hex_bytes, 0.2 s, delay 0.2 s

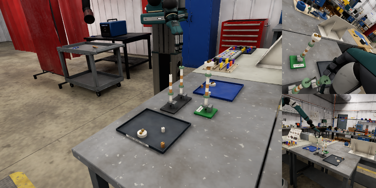R 171 187 917, 3 100 1, 2 1 -100, 21, tips 15 27 124, 21 63 125, 4 64 125. Base. Camera 473, -3 42 91, 100 8 0

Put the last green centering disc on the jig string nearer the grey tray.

7389927FE80280A859EEC800800800800800800800800800800800800
